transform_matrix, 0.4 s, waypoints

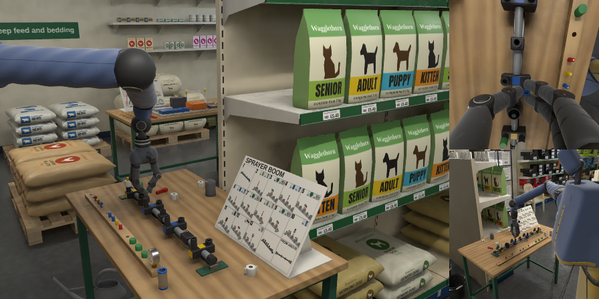R 477 -641 980, 0 0 -100, -72 69 0, 0, tips 0 -13 177, 15 8 178, -15 11 178. Base. Camera -946 -1317 1584, 93 23 -28, 24 -97 -1
matrix: -0.690 -0.724 -0.002 0.477 -0.724 0.690 -0.001 -0.641 0.002 0.001 -1.000 0.980; gripper: 0.000; thumb: 0.000 -0.013 0.177; index: 0.015 0.008 0.178; middle: -0.015 0.011 0.178
base: 0.000 0.000 0.000

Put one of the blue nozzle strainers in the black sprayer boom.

matrix: -0.690 -0.724 -0.001 0.477 -0.724 0.690 0.000 -0.640 0.001 0.001 -1.000 0.963; thumb: 0.000 -0.009 0.175; index: 0.015 0.005 0.177; middle: -0.015 0.007 0.177
